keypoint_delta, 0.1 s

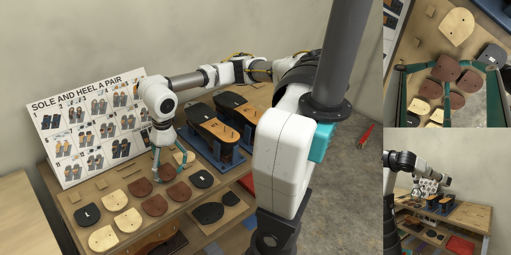R -91 787 747, -1 100 0, 62 1 -78, 69, tips 0 -40 199, 36 21 199, -36 21 200. Base. Camera 823, 0 62 78, 100 0 0

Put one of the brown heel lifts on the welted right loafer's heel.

R532461513509500488491500511t500517497i476486495m524486494 B500500500
